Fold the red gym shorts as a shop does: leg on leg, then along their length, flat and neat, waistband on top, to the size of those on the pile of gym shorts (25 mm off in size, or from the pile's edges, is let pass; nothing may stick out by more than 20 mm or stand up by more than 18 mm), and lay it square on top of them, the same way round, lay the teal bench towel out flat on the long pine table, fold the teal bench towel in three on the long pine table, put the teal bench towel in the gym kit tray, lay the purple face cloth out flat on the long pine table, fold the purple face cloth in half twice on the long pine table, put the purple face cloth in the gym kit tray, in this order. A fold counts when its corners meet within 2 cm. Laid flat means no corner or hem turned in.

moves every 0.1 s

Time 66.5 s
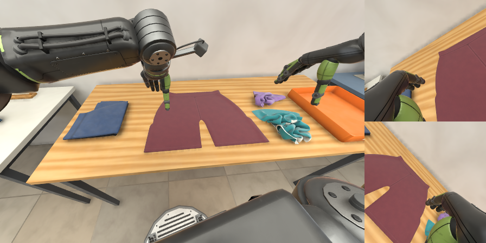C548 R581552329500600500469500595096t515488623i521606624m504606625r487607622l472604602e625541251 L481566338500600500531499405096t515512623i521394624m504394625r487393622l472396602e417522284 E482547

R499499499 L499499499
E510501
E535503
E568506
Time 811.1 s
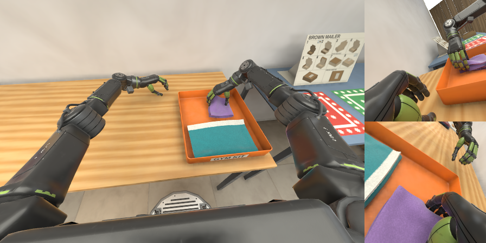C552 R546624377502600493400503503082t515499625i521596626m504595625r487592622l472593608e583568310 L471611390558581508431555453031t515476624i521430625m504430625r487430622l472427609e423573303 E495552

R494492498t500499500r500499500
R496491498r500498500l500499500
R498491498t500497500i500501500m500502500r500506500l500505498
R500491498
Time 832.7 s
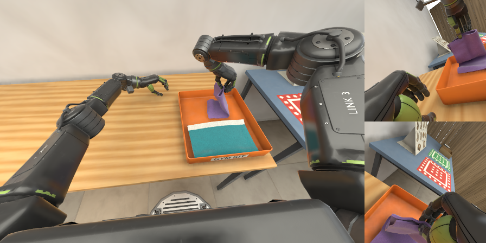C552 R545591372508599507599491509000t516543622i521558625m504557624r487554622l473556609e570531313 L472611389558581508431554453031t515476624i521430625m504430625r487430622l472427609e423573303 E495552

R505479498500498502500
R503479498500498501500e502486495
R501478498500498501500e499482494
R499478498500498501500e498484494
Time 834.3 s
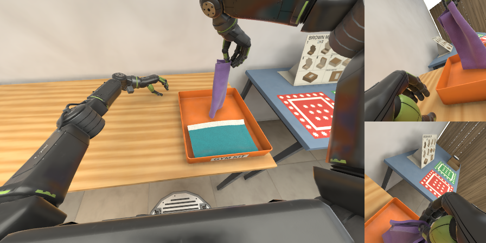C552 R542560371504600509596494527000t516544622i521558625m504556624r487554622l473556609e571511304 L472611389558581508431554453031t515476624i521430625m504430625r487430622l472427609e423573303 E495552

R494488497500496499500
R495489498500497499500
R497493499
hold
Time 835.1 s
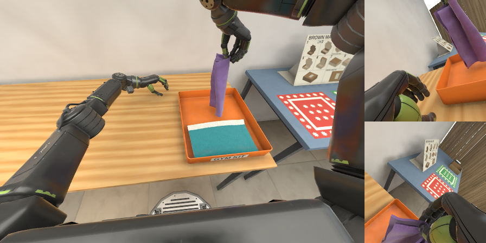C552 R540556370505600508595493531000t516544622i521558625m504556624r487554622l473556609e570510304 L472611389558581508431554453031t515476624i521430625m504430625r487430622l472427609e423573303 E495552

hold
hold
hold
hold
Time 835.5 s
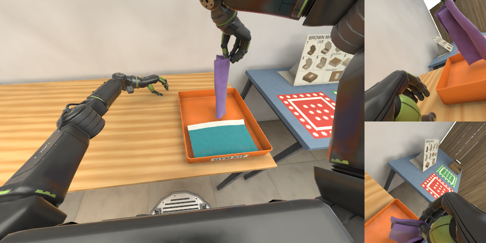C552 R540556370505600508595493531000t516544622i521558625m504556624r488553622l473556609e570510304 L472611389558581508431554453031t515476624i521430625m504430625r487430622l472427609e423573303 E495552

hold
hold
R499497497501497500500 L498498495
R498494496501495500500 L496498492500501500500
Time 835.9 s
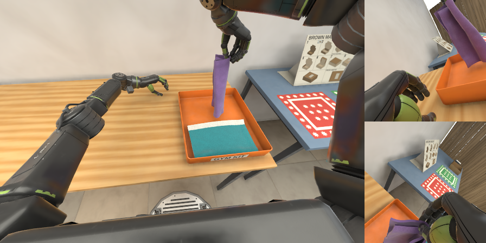C552 R540556370505600509594493533000t516544622i521558625m504556624r488553622l473556609e570509303 L471611389558581508431554453031t515476624i521430625m504430625r487430622l472427609e421573303 E495552

R498493496501494500500 L494498490
R498493495500493500500 L495497489500501500500
R498493495500493499500 L494497489
R497493495500492499500 L493497489500501500500
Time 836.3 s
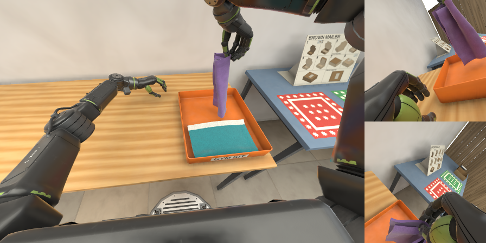C552 R539553369504599510591492542000t517544622i521558625m504556624r488553622l473556609e573508302 L469610385558581507430554454031t515476624i521430625m504430625r487430622l472427609e414575300 E495552

R496492495500491500500 L493498488500502500500
R496492494501491500500 L493498488
R497492493501491499500 L493498487500501501500
R496493493501491499500e505494494 L492497487500501501500
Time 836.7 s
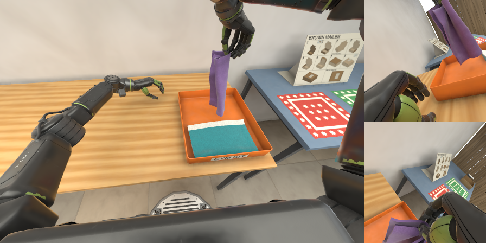C552 R538550367504599511584491553000t517544622i521558625m504556624r488553622l473556609e576507300 L466610381557582506429554455031t515476624i521430625m504430625r487430622l472427609e407576296 E495552

R495493493500490500500 L492497486500502500500
R496493492500490500500 L492498486500502500500
R496493492501490499500 L493499486499502500500
R495494491501489499500 L492498486
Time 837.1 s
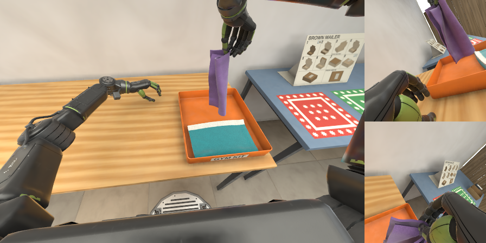C552 R536548364503599512575490565000t517544622i521558625m504556624r488553622l473556609e579505297 L462610375557582504427553456031t515476624i521430625m504430625r487430622l472427609e401577292 E495552

R494495491500489500500 L492498485500502500500
R494495490500489500500 L492498485500502501500
R494495490501489500500 L492499485500502501500
R494495490501489500500l500499500 L492499485500502500500
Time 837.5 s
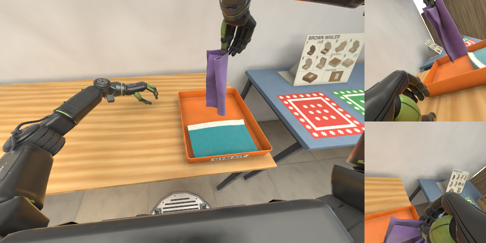C552 R533546361501599513563489577000t517544622i521558625m504556624r488553622l473556609e583505295 L459610369557582503426552458031t515476624i521430625m504430625r487430622l472427609e395577288 E495552

R493496489500489500500 L492498485500502500500e489499492
R493496489500488500500 L492498485500502500500e488496492
R492496489501488500500 L492499485500502501500e489497491
R492496488501489500500 L492499484499502501500
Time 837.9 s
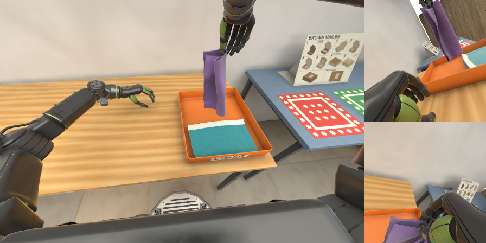C552 R529545356499599514549488586000t517544622i521558625m504556624r488553622l473555609e587505292 L455609363556583501424552460031t515476624i521430625m504430625r487430622l472427609e390576284 E495552

R492496488500489500500 L492498484499502500500
R492496488500489500500e507499494 L492499485500502500500
R492496487501489500500 L492499486500502500500
R492497487501489500500 L493499486500502501500
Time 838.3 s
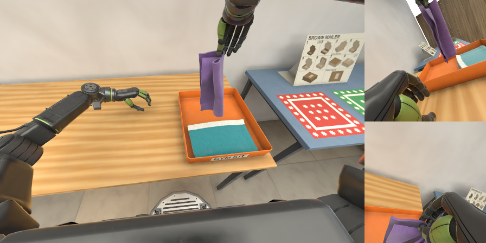C552 R526543352498599514534487593000t517544622i521558625m504556624r488553622l473555609e590505290 L451609357556583499423552462031t515476624i521430625m504430625r487430622l472427609e385576279 E495552

R492497487500489500500 L493499485500502501500
R492497488500490500500 L493499486499502500500
R492497488500490500500 L493499487499502500500
R491498488500490501500 L494498487
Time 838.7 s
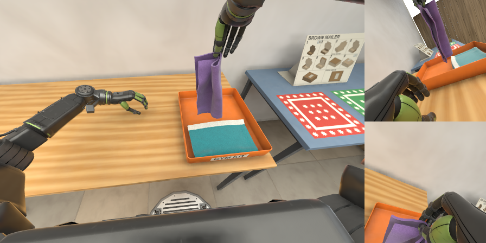C552 R522543347496599514519487597000t517544622i521558625m504556624r488553622l473555609e593505289 L448610351555583497422551464031t515476624i521430625m504430625r487430622l472427609e382576275 E495552

R492498487501491501500 L494498487500501501500
R493498487501491500500 L495499487500502501500
R493497488500491500500 L495499488500502500500
R493498489500492500500 L495499489
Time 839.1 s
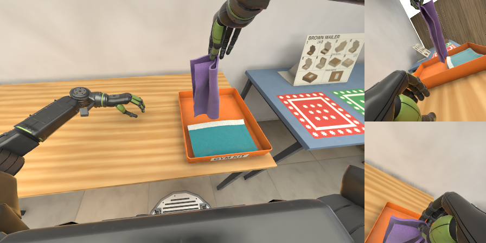C552 R518542342493599514506486599000t517544622i521558625m504555624r488553622l473555609e595506288 L446609346555584496421550466031t515476624i521430625m504430625r487430622l472427609e379576271 E495552

R493499490500493500500 L495499489500501500500
R493499490500493500500 L496499490500502500500
R494499490500493500500 L496499491
R495499491501494500500e501498497 L497499492500501501500e496495496
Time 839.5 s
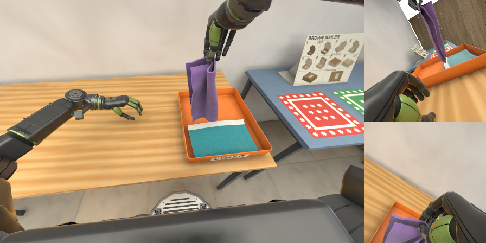C552 R515542338492599513496486599000t517544622i521558625m504555623r488553622l473555609e596507288 L443610342555583495420550467031t515476624i521430625m504430625r487430622l472427609e377575268 E495552

L499499495
R500499497500499500500 L500498497
hold
R501499500
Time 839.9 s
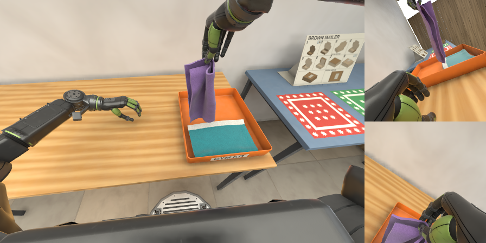C552 R514542337492599513492486599000t517544622i521558625m504555623r488553622l473555609e596506287 L443609341554584495420550467031t515476624i521430625m504430625r487430622l472427609e376574267 E495552

L501499500
hold
hold
B498502500
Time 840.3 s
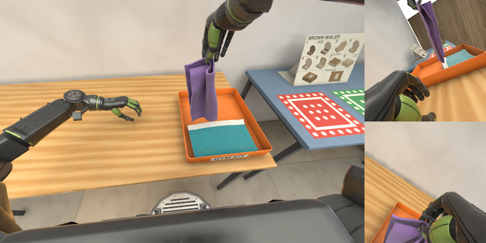C552 R514542337492599513493486599000t517544622i521558625m504555623r488553622l473555609e596506287 L443610341554584495420550467031t515476624i521430625m504430625r487430622l472427609e376574267 E495552

B493508500
B486516500
B479524500
L496498496500500499500 B472531500
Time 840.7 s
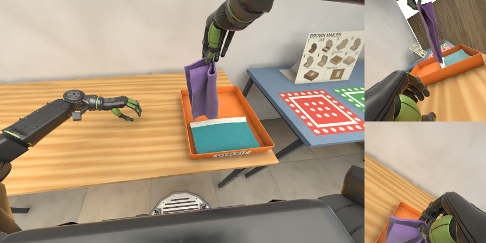C553 R514542336492599513493486599000t517544622i521558625m504555623r488553622l473555609e595506286 L442609340554584495419549467031t515476624i521430625m504430625r487430622l472427609e375574266 E495552

B467537500
B463542500
B460546500
B457549500
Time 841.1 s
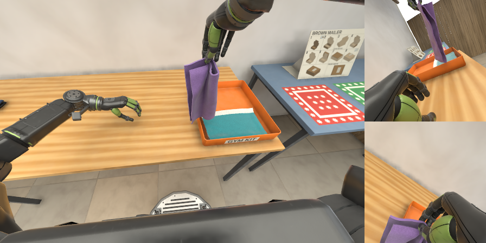C552 R514542336492599513493486599000t517544622i521558625m504555623r488553622l473555609e595506287 L443609341554584494420550467031t515476624i521430625m504430625r487430622l472427609e376574267 E495552

L500499499 B455551500
B455552500
B456551500
B457549500
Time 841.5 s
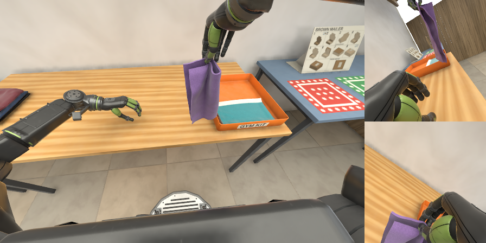C552 R514542337492599514493486599000t517544622i521558625m504555623r488553622l473555609e596506288 L443609341555584495420550467031t515476624i521430625m504430625r487430622l472427609e376574268 E495552

B459546500
B463542500
B468537500
B473531500
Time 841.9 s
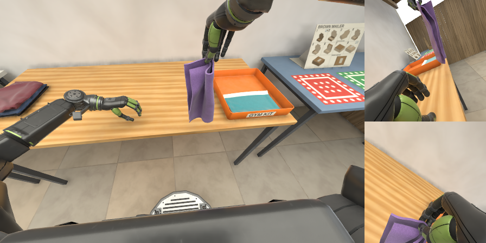C552 R514542337492599514493486599000t517544622i521558625m504555623r488553622l473555609e596507288 L443609342555584495420550467031t515476624i521430625m504430625r487430622l472427609e377574268 E495552

B479524500
B485516500
B492508500
hold
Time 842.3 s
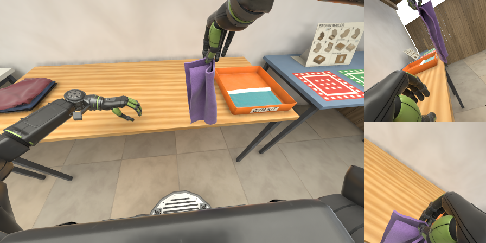C552 R515542337492599514493486599000t517544622i521558625m504555623r488553622l473555609e597507288 L444609342555584495420550467031t515476624i521430625m504430625r487430622l472427609e377574269 E495552

hold
hold
hold
hold
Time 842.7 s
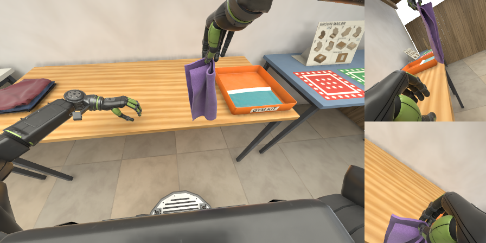C552 R514542337492599513493486599000t517544622i521558625m504555623r488553622l473555609e595506287 L443610341554584494420550467031t515476624i521430625m504430625r487430622l472427609e376574267 E495552

hold
hold
hold
hold
